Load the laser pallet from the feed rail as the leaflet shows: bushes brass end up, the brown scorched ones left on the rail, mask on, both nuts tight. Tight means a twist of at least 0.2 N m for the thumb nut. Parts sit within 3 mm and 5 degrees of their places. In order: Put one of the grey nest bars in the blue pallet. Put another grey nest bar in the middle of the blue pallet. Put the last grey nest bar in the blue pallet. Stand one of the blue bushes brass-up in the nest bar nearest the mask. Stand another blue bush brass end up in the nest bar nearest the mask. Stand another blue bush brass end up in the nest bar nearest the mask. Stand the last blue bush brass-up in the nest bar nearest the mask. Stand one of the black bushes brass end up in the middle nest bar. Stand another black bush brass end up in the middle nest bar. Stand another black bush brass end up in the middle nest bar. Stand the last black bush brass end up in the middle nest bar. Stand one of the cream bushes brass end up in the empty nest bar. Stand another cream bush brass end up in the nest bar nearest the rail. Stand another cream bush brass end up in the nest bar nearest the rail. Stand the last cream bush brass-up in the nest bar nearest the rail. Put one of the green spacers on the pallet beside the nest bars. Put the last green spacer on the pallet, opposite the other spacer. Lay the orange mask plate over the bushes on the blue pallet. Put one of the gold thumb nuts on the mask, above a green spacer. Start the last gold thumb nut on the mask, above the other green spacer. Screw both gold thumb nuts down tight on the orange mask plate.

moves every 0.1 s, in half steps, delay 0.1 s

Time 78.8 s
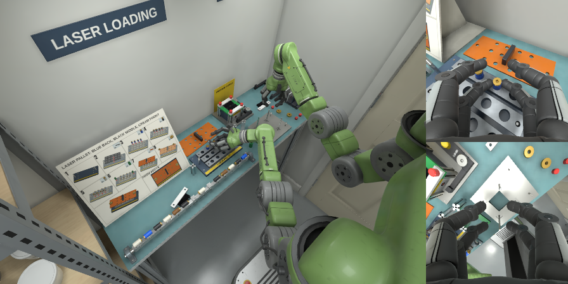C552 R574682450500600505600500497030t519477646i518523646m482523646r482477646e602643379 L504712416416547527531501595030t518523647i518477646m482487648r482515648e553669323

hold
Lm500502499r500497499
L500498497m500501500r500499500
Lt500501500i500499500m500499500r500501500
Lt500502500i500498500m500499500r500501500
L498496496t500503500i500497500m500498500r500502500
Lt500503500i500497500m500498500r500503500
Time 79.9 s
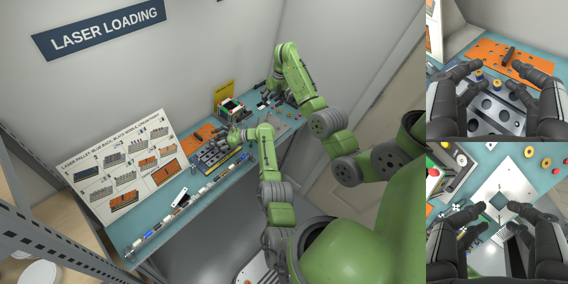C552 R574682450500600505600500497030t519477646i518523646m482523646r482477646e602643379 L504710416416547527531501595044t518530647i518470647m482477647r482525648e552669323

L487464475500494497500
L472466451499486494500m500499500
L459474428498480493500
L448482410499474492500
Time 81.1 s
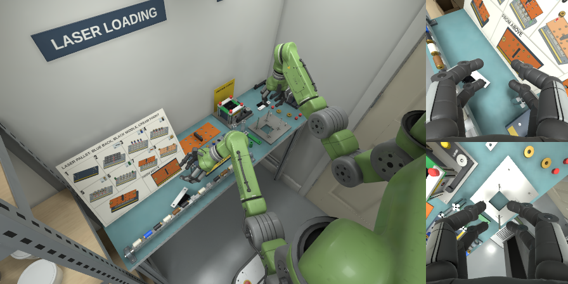C552 R574682450500600505600500497030t519477646i518523646m482523646r482477646e602643379 L474700362424564487483500599040t518528647i518472647m482472647r482528647e541674297

L435494390503468490500
L435494390503470490500
L435494390503470490500
L437494389503468490500
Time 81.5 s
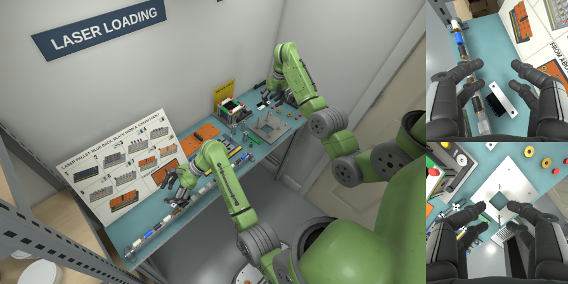C552 R574682450500600505600500497030t519477646i518523646m482523646r482477646e602643379 L460699338434571474462499592040t518528647i518472647m482472647r482528647e536674289

L437494391504468491500
L440498397504470491500
L448504407503474492500
L457512424502478494500
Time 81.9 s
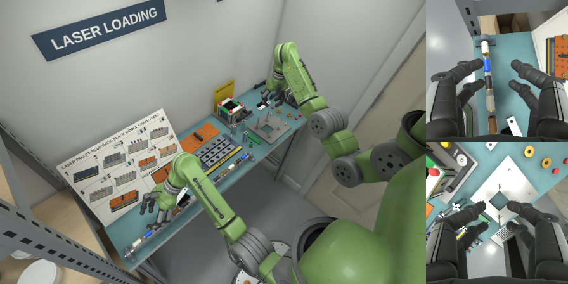C552 R574682450500600505600500497030t519477646i518523646m482523646r482477646e602643379 L447698315447577463442499582040t518528647i518472647m482472647r482528647e531673284

L466518442504484495500
L479518461501490498500
L492518481500494500500
L499512492
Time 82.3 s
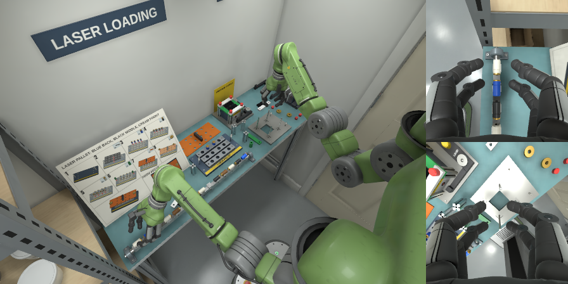C552 R574682450500600506600500497030t519477646i518523646m482523646r482477646e602643379 L441702304454579459434500575040t518528647i518472647m482472647r482528647e527673282

hold
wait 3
L501500498
L503500500
hold
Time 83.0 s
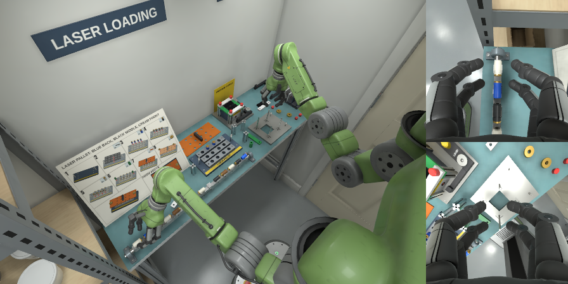C552 R574682450500600505600500497030t519477646i518523646m482523646r482477646e602643379 L441704304454579459433500575040t518528647i518472647m482472647r482528647e527674281

hold
hold
L500512500t500494500i500505500m500506500r500494500
L500524503501498498500t500488500i500511500m500512500r500489500
L500524503t500487500i500512500m500512500r500488500
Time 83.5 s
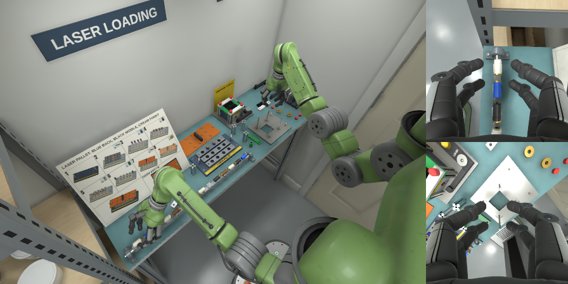C552 R574682450500600506600500497030t519477646i518523646m482523646r482477646e602643379 L441705304454579459433500575038t518527647i518473647m482473647r482527647e527674281

L500516500i500512500m500511500r500488500
L501510498t500494500i500505500m500506500r500494500
Li500505500m500504500r500495500
Lt500497498i500503498m500505498r500496498
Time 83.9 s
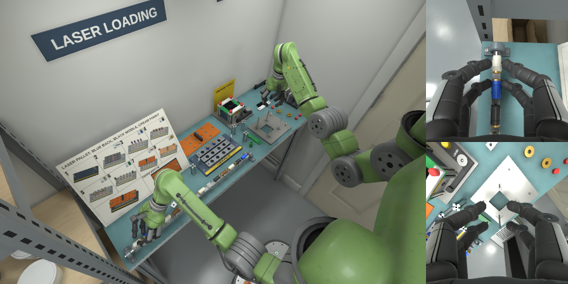C552 R574682450500600506600500497030t519477646i518523646m482523646r482477646e602643379 L441709305455579459433500574012t518514647i518485647m482485647r482514647e526676282

Lt500499499i500502500m500503499r500497499
L500502497m500503499
Lt500501501
L501498498m500504499r500496499
L501492498
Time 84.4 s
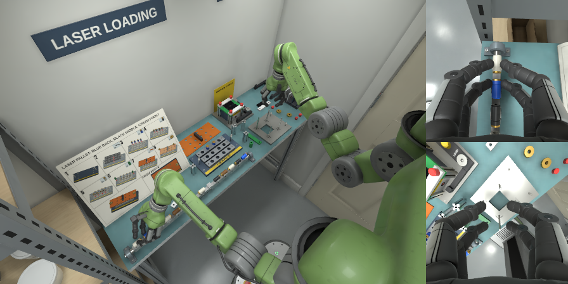C552 R574682450500600505600500497030t519477646i518523646m482523646r482477646e602643379 L441709305455579459433500574008t518512646i518488647m482486647r482514647e526676282

L501484498m500505499
L508472503r500495499
L517466511502502501500
L537472528504502501500m500505498r500494499
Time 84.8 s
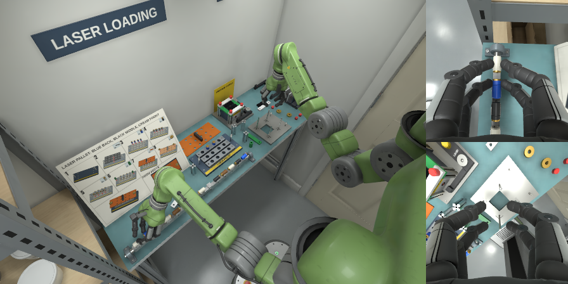C552 R574682450500600506600500497030t519477646i518523646m482523646r482477646e602643379 L442705306455579459433500574008t518512647i518488647m482486647r482514647e526675282

L556482545504502501500m500506498
L572492560503502500500r500494498
L582498570502502501500
L584498574m500507498r500493497
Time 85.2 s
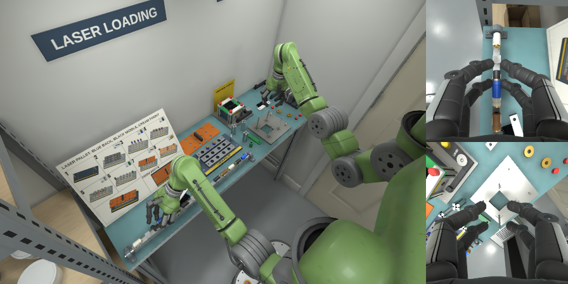C552 R574682450500600505600500497030t519477646i518523646m482523646r482477646e602643379 L455701317453580462435497576008t518512647i518488647m482486647r482514648e531673283

L584496572498498499500
L579492568497498498500m500507497r500493497
L571494562497498498500m500508497
L556504548497496498500
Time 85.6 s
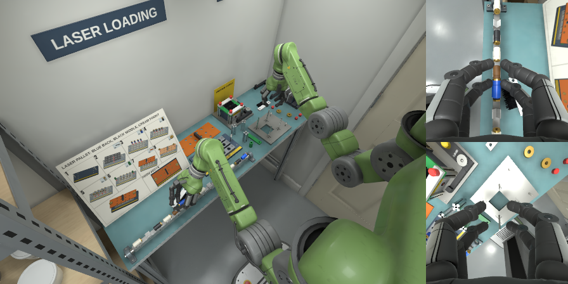C552 R574682450500600505600500497030t519477646i518523646m482523646r482477646e602643379 L473700333453579461434498575008t518512647i518488647m482486647r482513647e535669289

L542514534m500508497r500492497
L524522518
L510522507m500509497
L501512498m500509496r500491496
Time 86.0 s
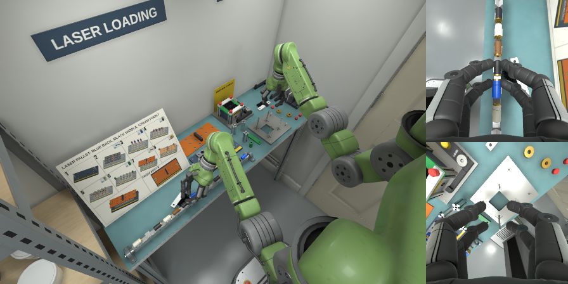C552 R574682450500600505600500497030t519477646i518523646m482523646r482477646e602643379 L480704340454579459433500574008t518512647i518488647m482487647r482513647e537667294

L500504497
L500500497500500500500
Lm500509496
Lm500510496r500490496
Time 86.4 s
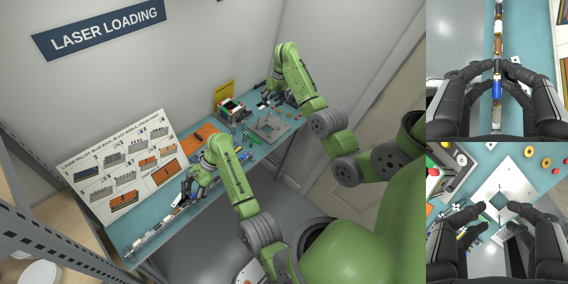C552 R574682450500600505600500497030t519477646i518523646m482523646r482477646e602643379 L480705340454579459433500574008t518512647i518488647m482487647r482513647e537668294

L501508498
L500518500
L500518500
L501512498r500489496
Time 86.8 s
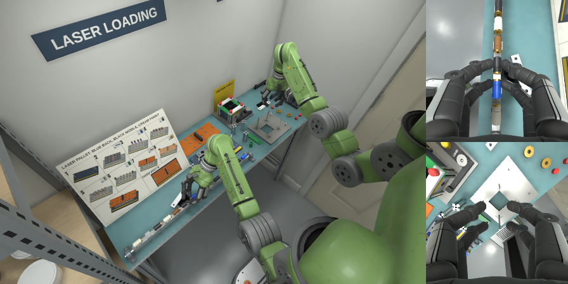C552 R574682450500600505600500497030t519477646i518523646m482523646r482477646e602643379 L480708340454579459433500574008t518512647i518488647m482487647r482513647e537669294

L501508496m500511496
hold
hold
L500500497t500506500i500494500m500504497r500495496
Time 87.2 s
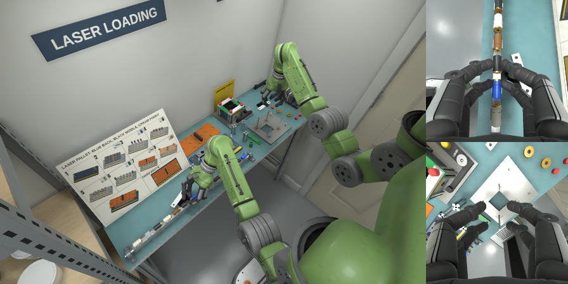C552 R574682450500600505600500497030t519477646i518523646m482523646r482477646e602643379 L480709340454579459433500574008t518512647i518488647m482487647r482513647e537670294

L500498497t500511500i500489500m500498498r500501497
Lm500496498r500503497
L500496497m500495498r500504498
L501488498m500495500r500505500
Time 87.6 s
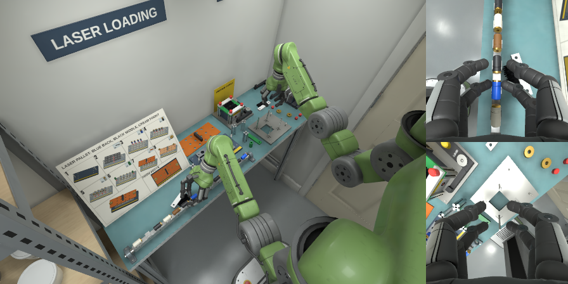C552 R574682450500600505600500497030t519477646i518523646m482523646r482477646e602643379 L480709340454579459433500574028t518522647i518478647m482484645r482515644e537670294

L501480496501500498500m500494502r500506502
L498474496505500494500m500495502r500506503
L494470495513500487500r500504502
L489480492524500475500
